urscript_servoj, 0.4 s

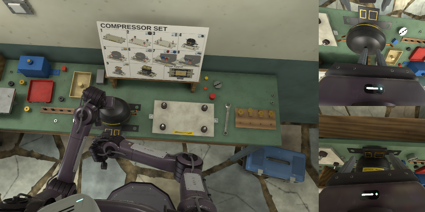R joints 37 3 -86 77 -31 -75 109, 414 106 79, 49 -4 -87, -9 99 -9, 102. L joints 11 0 -13 96 -9 -99 23, 521 132 187, 15 3 -99, -1 100 3, 26. Torso joints 940. Base. Camera 147 -127 1339, 32 2 -95, 6 -100 0
servoj([0.6452, 0.0520, -1.4975, 1.3503, -0.5387, -1.3084, 1.8977]) # right
rq_move(18) # right
servoj([0.1977, -0.0046, -0.2306, 1.6709, -0.1610, -1.7208, 0.3985]) # left
rq_move(194) # left
set_torso([0.940])
set_base([0.000, 0.000, 0.0000])

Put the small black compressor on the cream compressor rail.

servoj([0.7361, 0.0971, -1.6355, 1.4314, -0.5518, -1.3356, 1.8413]) # right
rq_move(72) # right
servoj([0.0687, 0.0920, -0.2363, 1.8275, -0.2445, -1.5812, 0.3063]) # left
